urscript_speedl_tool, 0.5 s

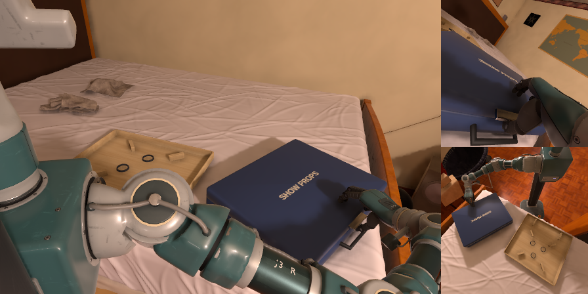R 386 568 579, -20 86 48, -33 -52 79, 67, tips 15 7 124, 24 90 125, 6 89 125, -10 40 66, -21 39 60. Base. Camera 648, 2 53 85, 100 -4 0

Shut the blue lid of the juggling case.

speedl(in_tool([-0.020, -0.028, -0.051, 0.00, 0.00, 0.00]), a=5)
rq_move(70)
set_thumb([0.001, -0.009, -0.001])
set_index([0.000, 0.000, 0.000])
set_middle([0.000, 0.000, 0.000])
set_ring([0.000, 0.000, 0.000])
set_little([0.000, 0.000, 0.000])
set_base([0.000, 0.000, 0.000])
